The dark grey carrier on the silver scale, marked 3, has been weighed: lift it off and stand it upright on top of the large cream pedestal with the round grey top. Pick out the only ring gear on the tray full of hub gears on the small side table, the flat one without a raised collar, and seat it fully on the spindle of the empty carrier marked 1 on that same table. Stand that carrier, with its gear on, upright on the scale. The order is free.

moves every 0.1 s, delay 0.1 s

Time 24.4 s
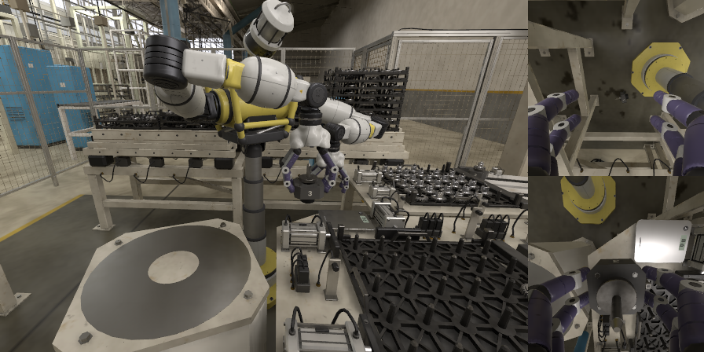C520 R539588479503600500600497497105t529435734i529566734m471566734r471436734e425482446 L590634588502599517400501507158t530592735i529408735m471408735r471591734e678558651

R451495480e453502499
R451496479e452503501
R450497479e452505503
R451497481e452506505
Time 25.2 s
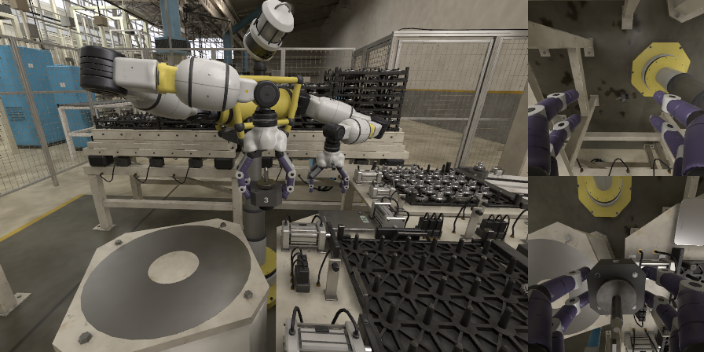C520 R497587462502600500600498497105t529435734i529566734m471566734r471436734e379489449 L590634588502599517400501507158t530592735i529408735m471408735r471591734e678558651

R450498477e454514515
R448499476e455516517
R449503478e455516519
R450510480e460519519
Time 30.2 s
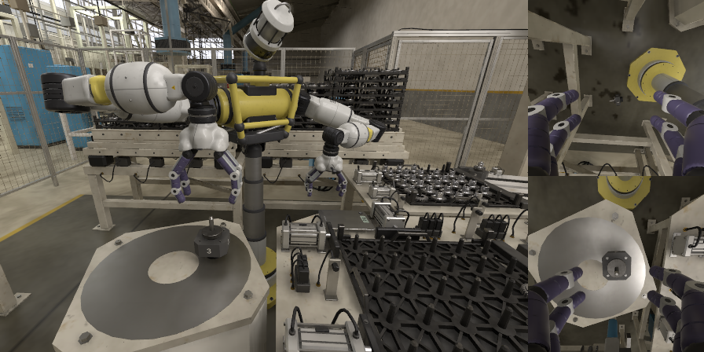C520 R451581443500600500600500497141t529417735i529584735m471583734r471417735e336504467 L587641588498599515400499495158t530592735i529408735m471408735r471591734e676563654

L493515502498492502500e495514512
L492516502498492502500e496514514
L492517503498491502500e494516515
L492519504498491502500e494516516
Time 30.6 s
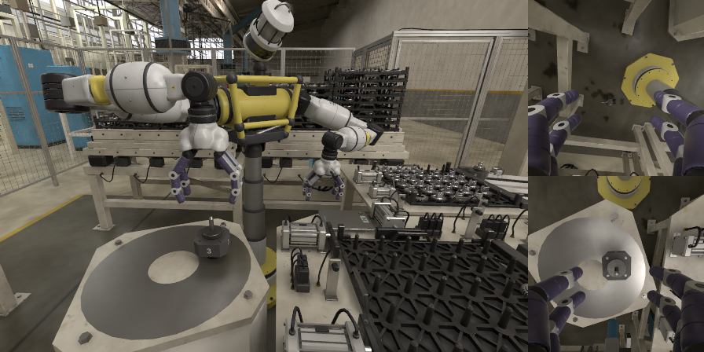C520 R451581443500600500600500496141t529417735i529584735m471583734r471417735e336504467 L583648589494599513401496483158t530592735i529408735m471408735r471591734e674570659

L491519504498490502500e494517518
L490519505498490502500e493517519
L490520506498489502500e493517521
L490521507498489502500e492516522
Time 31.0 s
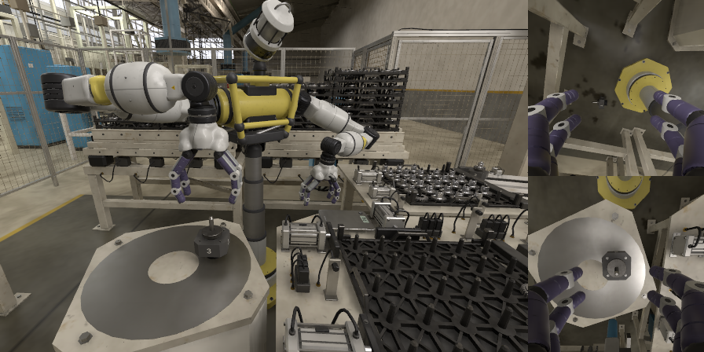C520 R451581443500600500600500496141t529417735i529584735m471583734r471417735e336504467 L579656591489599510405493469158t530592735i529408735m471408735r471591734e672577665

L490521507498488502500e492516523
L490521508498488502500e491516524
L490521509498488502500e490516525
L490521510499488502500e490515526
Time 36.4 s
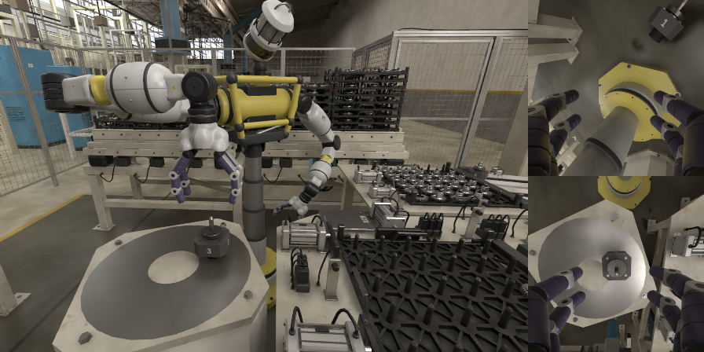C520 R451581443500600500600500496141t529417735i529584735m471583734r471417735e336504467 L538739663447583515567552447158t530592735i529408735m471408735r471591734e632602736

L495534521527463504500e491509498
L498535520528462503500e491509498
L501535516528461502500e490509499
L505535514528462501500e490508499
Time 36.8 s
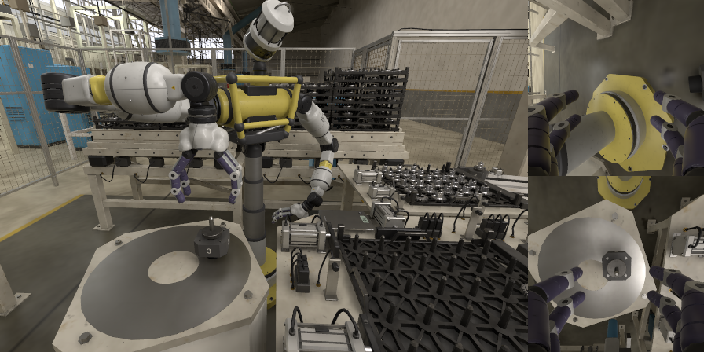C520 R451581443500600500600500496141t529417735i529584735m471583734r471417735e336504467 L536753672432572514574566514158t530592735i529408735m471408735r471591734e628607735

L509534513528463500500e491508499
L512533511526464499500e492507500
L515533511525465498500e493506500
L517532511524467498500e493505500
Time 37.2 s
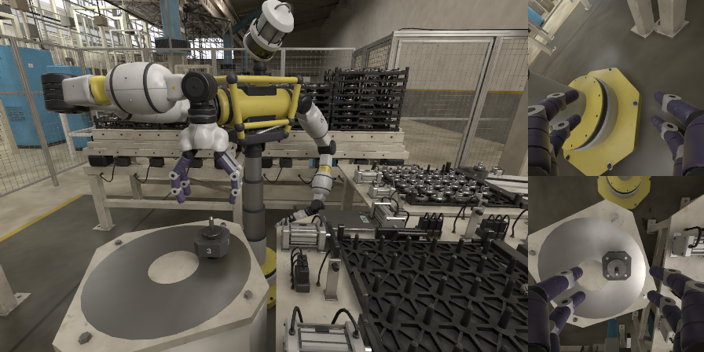C520 R451581443500600500600500496141t529417735i529584735m471583734r471417735e336504467 L539767676426567503546548575158t530592735i529408734m471408735r471591734e624611734

L518530510521471498500e493505500
L519527511519474497500e495504500
L519525511517476497500e496502500
L518522510515479497500e496502500
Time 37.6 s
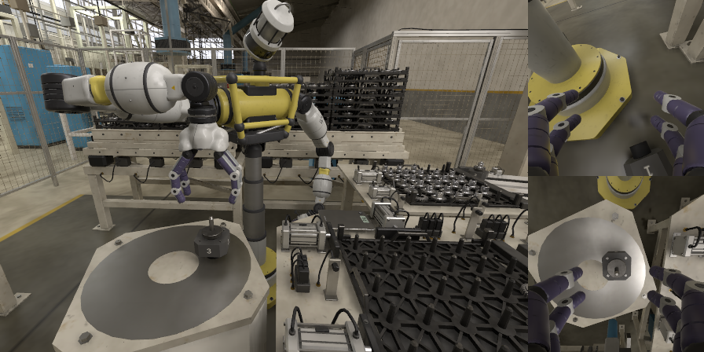C520 R451581443500600500600500496141t529417735i529584735m471583734r471417735e336504467 L547779680427568492507519598158t530592735i529408735m471408735r471591734e620614733

L516519508512483497500e497502501
L513514507509487497500e499501501
L510510505506491498500
L506506503504495498500
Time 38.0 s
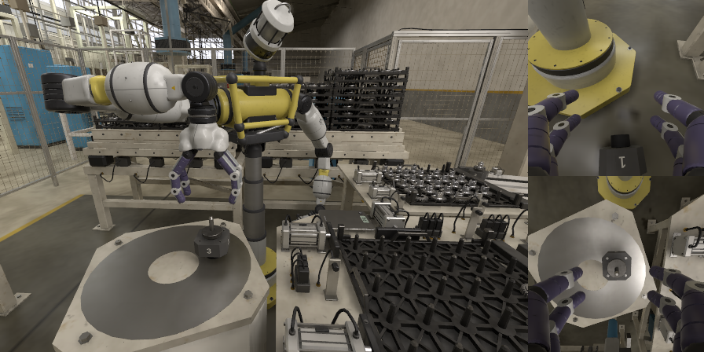C520 R451581443500600500600500496141t529417735i529584735m471583734r471417735e336504467 L553787683430571487483502599158t530592735i529408735m471408735r471591734e618616733

hold
hold
hold
hold
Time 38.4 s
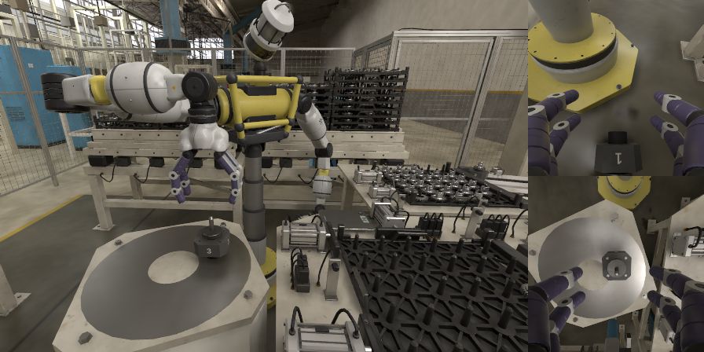C520 R451581443500600500600500496141t529417735i529584735m471583734r471417735e336504467 L554788683432572486480500598158t530592735i529408735m471408735r471591734e618616733

R506482490496500497500e501516498 L500504500500500500500e508503495
R509464481491500495500e501531496 L500512500e515509489
R509456480489500494500e503539495 L501517500e517515486
R510453484488500492500e506537493 L501516500e517514486
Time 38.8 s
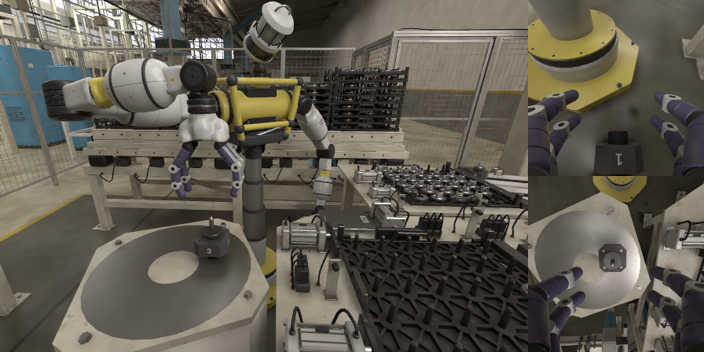C520 R454573438505600492600495497141t529417735i529583735m471583734r471417735e336509466 L554791683432572486480500598158t530592735i529408735m471408735r471591734e621617730

R512445487488500491500e509532491 L500510500e516509485
R507476495495500495500e509528491 L500503500e512502488
R497539507507500504500e506530493
R486594519516500512500e502536498
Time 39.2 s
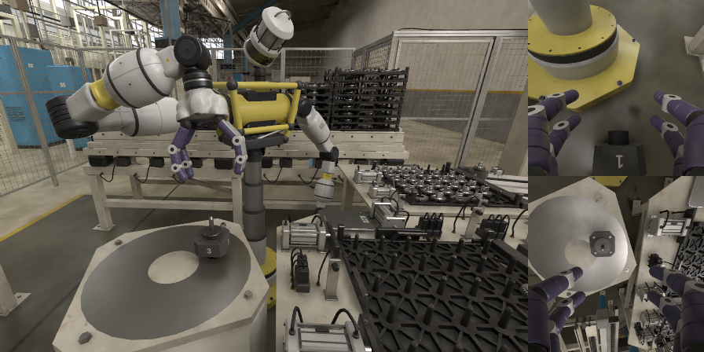C520 R458559435513598483599486498141t529417735i529584735m471583734r471417735e339522463 L554795683432572486480500598158t530592735i529408735m471408735r471591734e627621725

R482595523516500512500e501533500
R487557519510500508500e501520500
R495515507
hold
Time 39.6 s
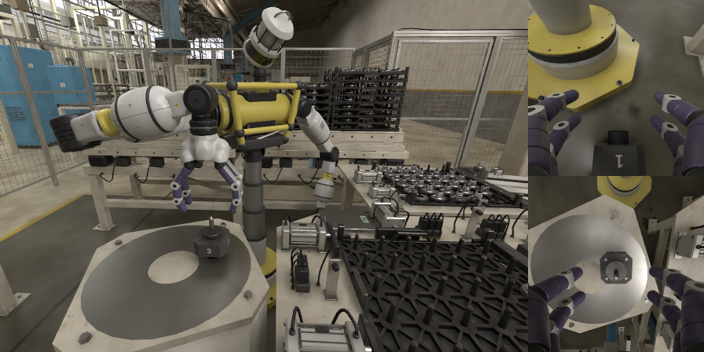C520 R452589443500600500600500497141t529417735i529583735m471583734r471417735e339534463 L554795683432572486480500598158t530592735i529408735m471408735r471591734e627621725

L504503502
L510508504
L518514507
L522517508500499499500
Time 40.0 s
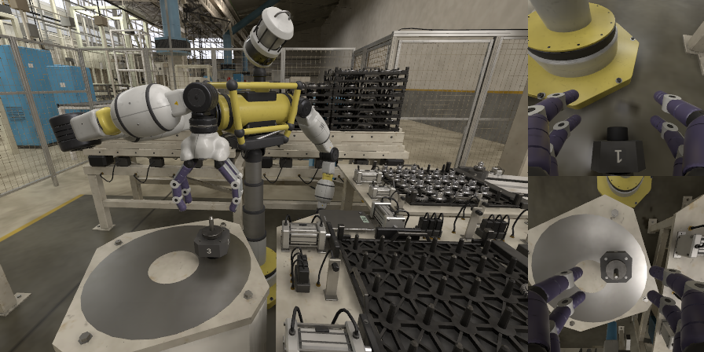C520 R452588443500600500600500497141t529417735i529583735m471583734r471417735e339534463 L557797685432572486480500598158t530592735i529408735m471408735r471591734e627622725

L523518509
L525519510
L525522509
L523524508
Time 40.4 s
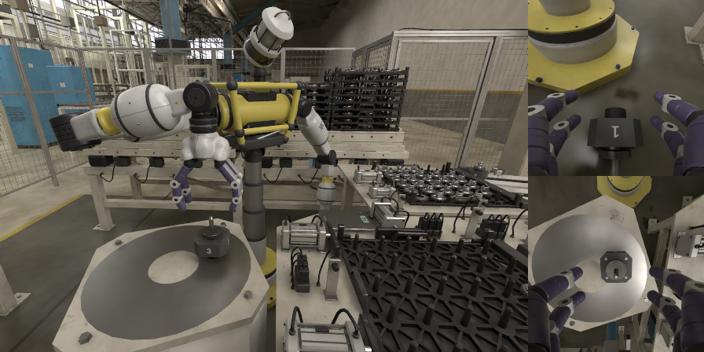C520 R452588443500600500600500497141t529417735i529583735m471583734r471417735e339534463 L567804688432572485479500598158t530592735i529408735m471408735r471591734e622627722

L518524506501500498500
L515522504
L511517502
L508511501
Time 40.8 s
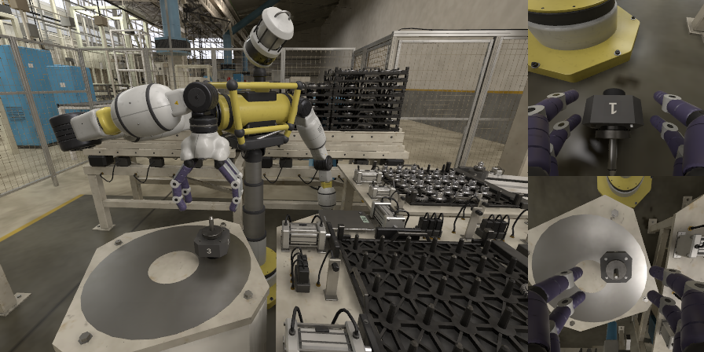C520 R452588443500600500600500497141t529417735i529583735m471583734r471417735e339534463 L575813691432571484479501598158t530592735i529408735m471408735r471591734e614636713

L504506501
L502503500
hold
hold
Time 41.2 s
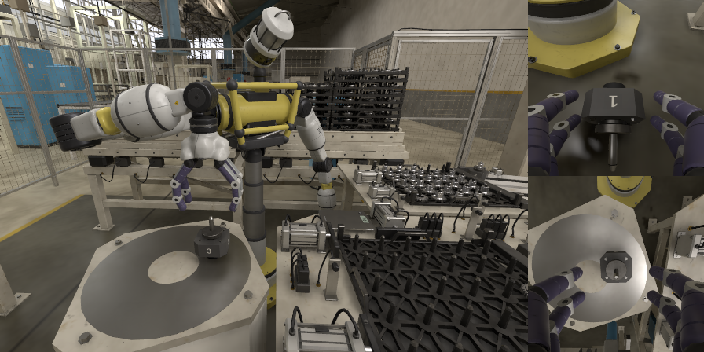C520 R452588443500600500600500497141t529417735i529583735m471583734r471417735e339534463 L576815691433572485479500598158t530592735i529408735m471408735r471591734e611639709

hold
hold
Lt500490500i500507500m500507500r500493500
Lt500486500i500512500m500512500r500488500
Li500512500m500512500r500488500
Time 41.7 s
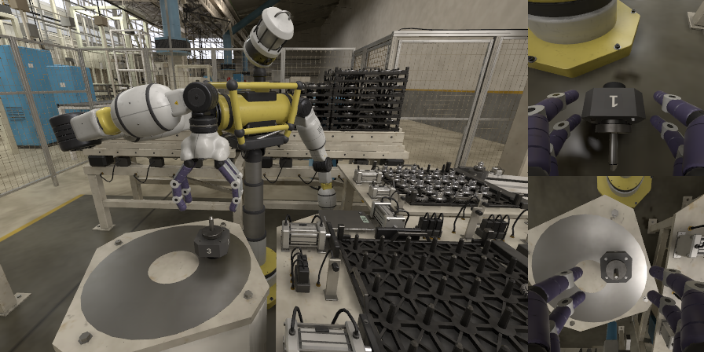C520 R452588443500600500600500497141t529417735i529583735m471583734r471417735e339534463 L576815691433573486479500598155t530590735i529409734m471409735r471590734e612638709

Li500512500m500512500r500488500
Lt500498500i500512500m500512500r500488500
Lt500497500i500512500m500512500r500488500
Lt500494500i500512500m500512500r500488500
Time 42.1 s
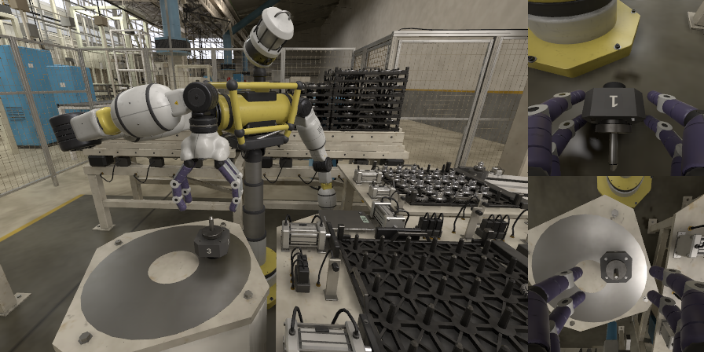C520 R452588443500600500600500497141t529417735i529583735m471583734r471417735e339534463 L576815691433573486479500598128t530578735i529425734m471425735r471575734e612638709

Lt500491500i500499500m500499500r500489500
Lt500491500i500498500m500498500r500495500
Lt500489500r500501500
Lt500501500i500503500m500503500r500499500
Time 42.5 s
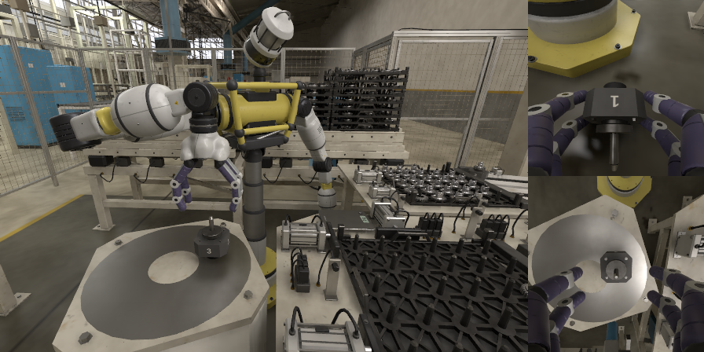C520 R452588443500600500600500497141t529417735i529583735m471583734r471417735e339534463 L576815691433573486479500598115t530569735i529428734m471428735r471564735e612638709

Lt500496499i500514499m500514499r500488499
Lt500488498i500528497m500528497r500473496
Lt500475496i500541493m500541493r500460492
Li500540494m500540494r500458492
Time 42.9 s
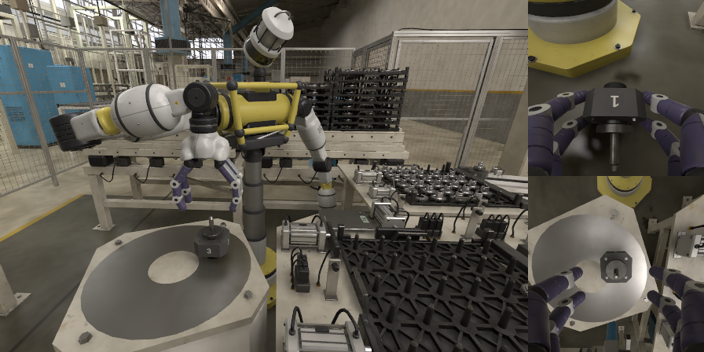C520 R452588443500600500600500497141t529417735i529583735m471583734r471417735e339534463 L576816691433573486479500598107t530564734i529432734m471432734r471564734e612638709

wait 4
L500497502
L500493502
L498488501
L497484499
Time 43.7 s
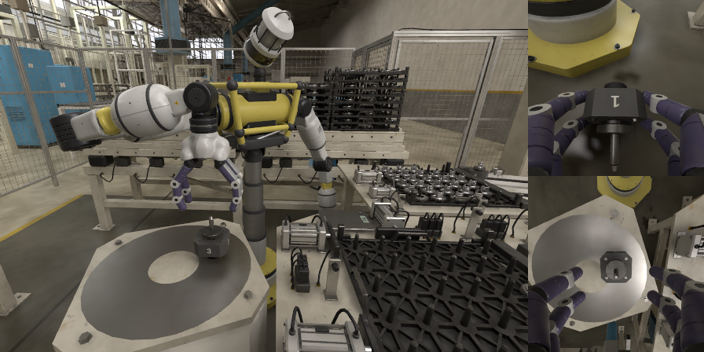C520 R452588443500600500600500497141t529417735i529583735m471583734r471417735e339534463 L576815691433573486479500598105t530564734i529433734m471433734r471564734e613637710

L495481499
L495479500
L496484500
hold
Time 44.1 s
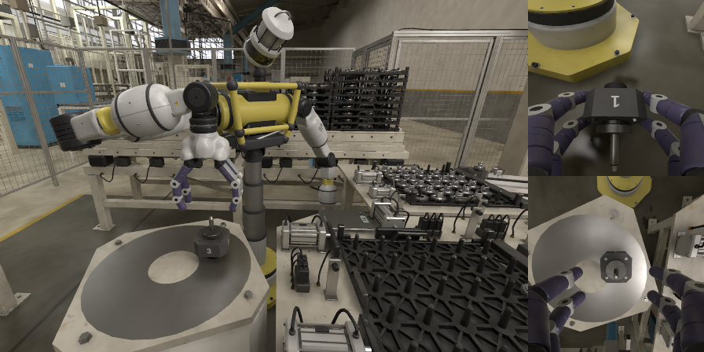C520 R452588443500600500600500497141t529417735i529583735m471583734r471417735e339534463 L574809691434574487480499598105t530564734i529433734m471433734r471564734e620630718

hold
hold
hold
L500497500
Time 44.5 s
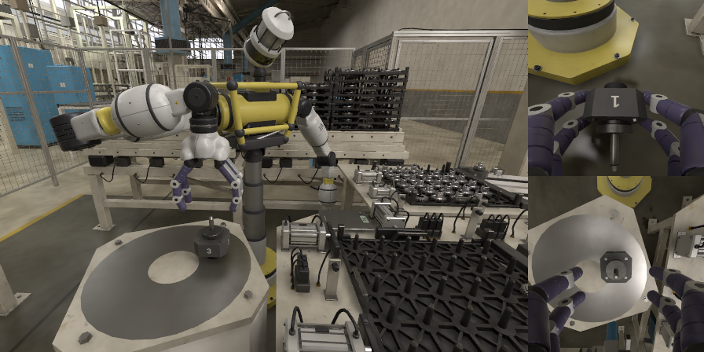C520 R452588443500600500600500497141t529417735i529583735m471583734r471417735e339534463 L574807691433573486479500598105t530564734i529433734m471433734r471564734e620629719

L496497501499501501500
L487495502499504502500
L473493503499507503500
L461491505499511504500
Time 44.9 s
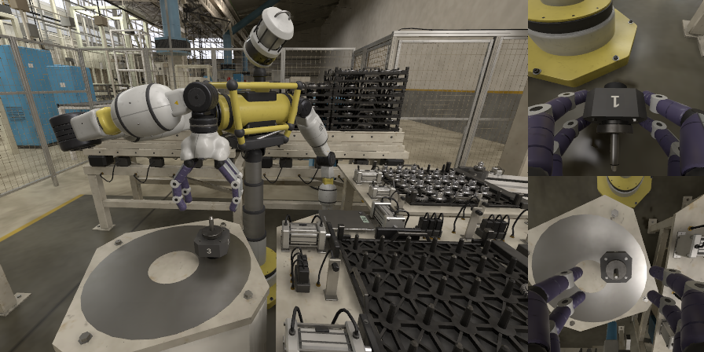C520 R452588443500600500600500497141t529417735i529583735m471583734r471417735e339534463 L571807691432572487482501598105t530564734i529433734m471433734r471564734e620630719

L451488509498515506500e496503496
L445483513498518508500
L440480518499520509500
L441477523500523510500
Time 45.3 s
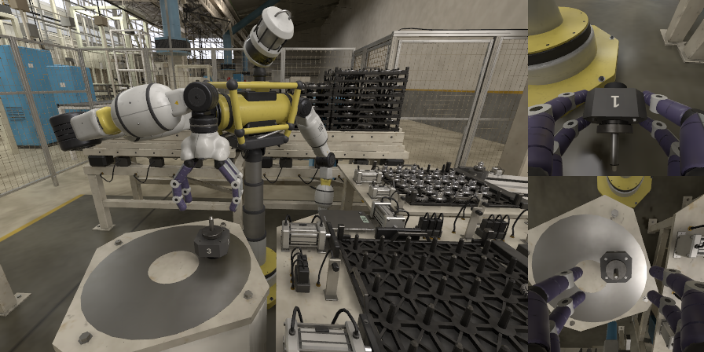C520 R452588443500600500600500497141t529417735i529583735m471583734r471417735e339533463 L552802695425566499501503600105t530564734i529433734m471433734r471564734e619631717

L445473529500527512500e499509481
L452469534502531514500e496512475
L459466540504535516500e494516466
L474466540506537515500e492519458
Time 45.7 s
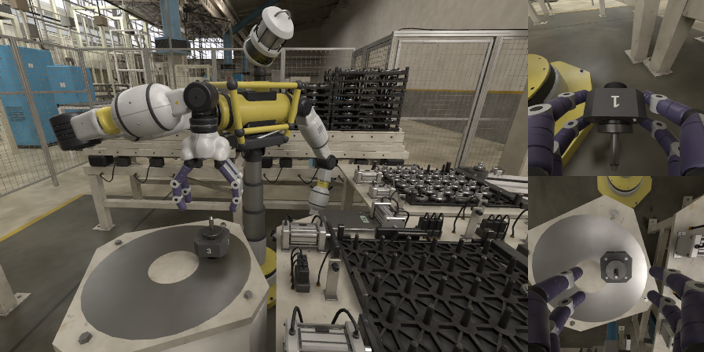C520 R452588443500600500600500497141t529417735i529583735m471583734r471417735e339533463 L528792708421554529538506592105t530564734i529433734m471433734r471564734e618633710

L493469537508537514500e488520455
L508473529509535512500e483520455
L517477523510533510500
L523481516510529507500
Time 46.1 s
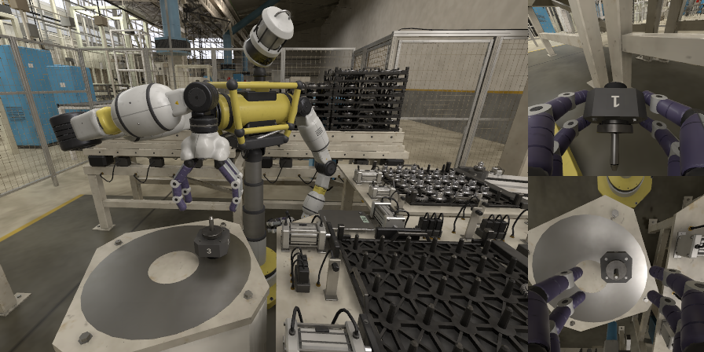C520 R452588443500600500600500497141t529417735i529583735m471583734r471417735e340533463 L523779726438536570577511563105t530564734i529433734m471433734r471564734e615640694

L527484509510527506500
L529486503509525505500
L528488499508523504500
L527490497507520502500e476512474
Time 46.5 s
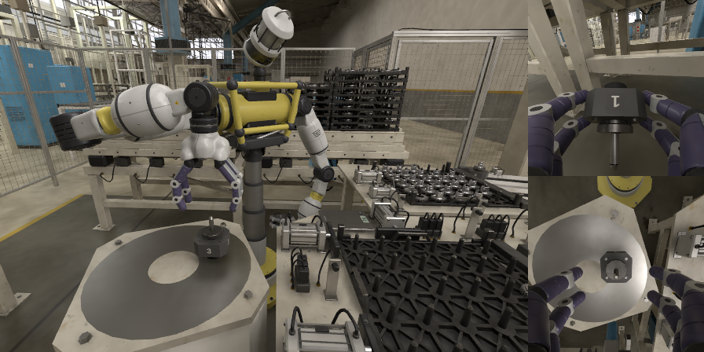C520 R452588443500600500600500497141t529417735i529583735m471583734r471417735e340533463 L535772732466522591594513532105t530564734i529433734m471433734r471564734e607646679

L524492495506517501500e477511479
L521493494505515501500e480509482
L517494493504512500500
L513495495503509500500
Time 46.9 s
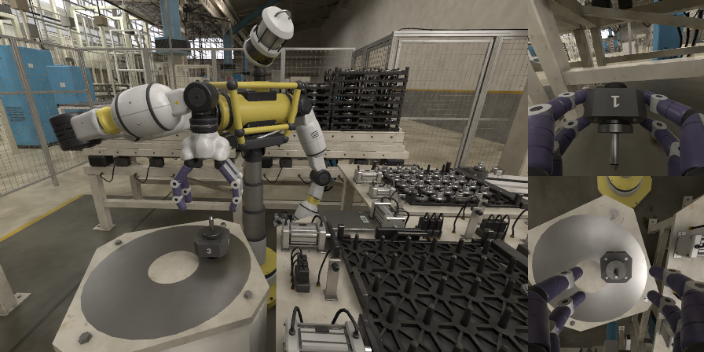C520 R452588443500600500600500497141t529417735i529583735m471583734r471417735e339533463 L546769731489514598599514509105t530564734i529433734m471433734r471564734e599649670

L509496496503506500500
L504497498502504500500
L501498499
hold
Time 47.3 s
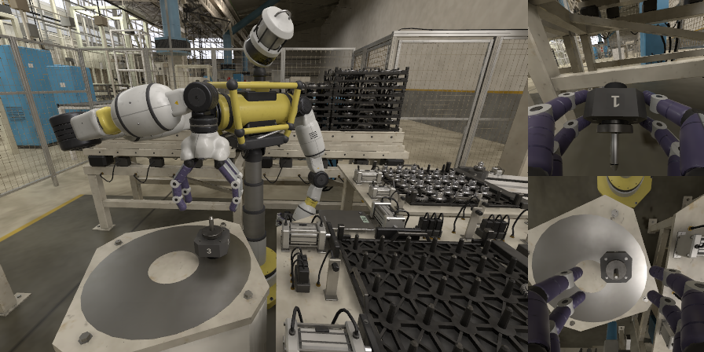C520 R452588443500600500600500497141t529417735i529583735m471583734r471417735e339533463 L551768729498510599599514501105t530564734i529433734m471433734r471564734e595650666

hold
L500498499
L500498496
L500498490500500500500
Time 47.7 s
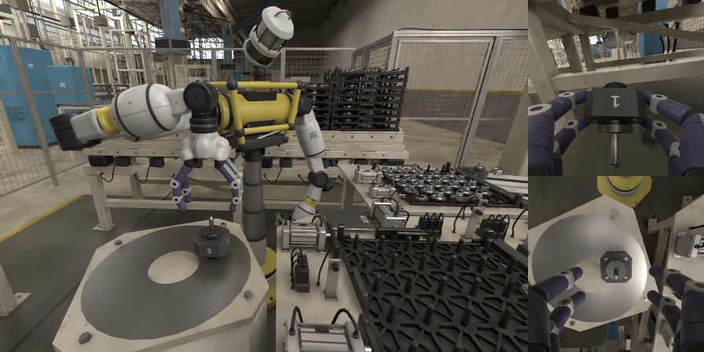C520 R452588443500600500600500497141t529417735i529583735m471583734r471417735e339533463 L551767729498511599599514500105t530564734i529433734m471433734r471564734e595650666

L500499483499501499500
L499499476498502499500
L499498469498502499500
L499497463498503498500
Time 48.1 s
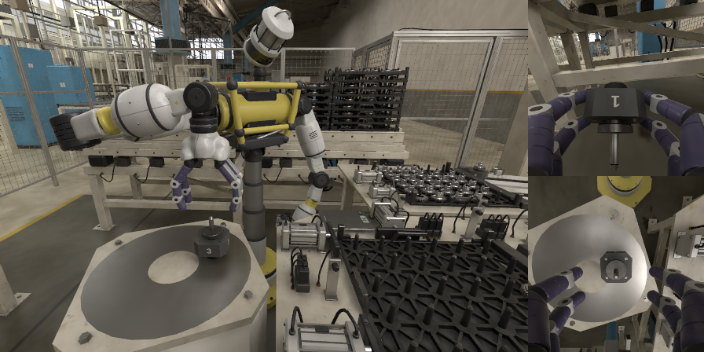C520 R452588443500600500600500497141t529417735i529583735m471583734r471417735e339533463 L551768721500513599599513498105t530564734i529433734m471433734r471564734e595650663

L500497457497503497500e500497473
L499495452496504498500e501496469
L500493447496504498500e502494467
L500491444495505497500e502493466
